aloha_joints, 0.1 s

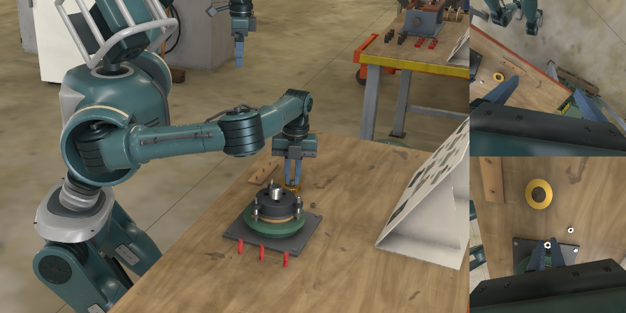R joints 104 13 -103 84 -76 82 -20, 476 -7 77, 0 0 -100, 100 -2 0, 12. L joints -1 126 29 109 133 -99 33, 325 328 295, 0 0 -100, 0 100 0, 110. Torso joints 325. Base. Camera 371 -1418 822, -3 90 -44, 100 4 2
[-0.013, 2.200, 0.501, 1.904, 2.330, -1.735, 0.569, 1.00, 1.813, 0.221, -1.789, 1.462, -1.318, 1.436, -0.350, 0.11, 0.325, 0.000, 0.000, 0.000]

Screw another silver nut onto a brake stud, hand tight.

[-0.013, 2.200, 0.501, 1.904, 2.330, -1.735, 0.570, 1.00, 1.823, 0.277, -1.728, 1.528, -1.325, 1.495, -0.811, 0.00, 0.325, 0.000, 0.000, 0.000]
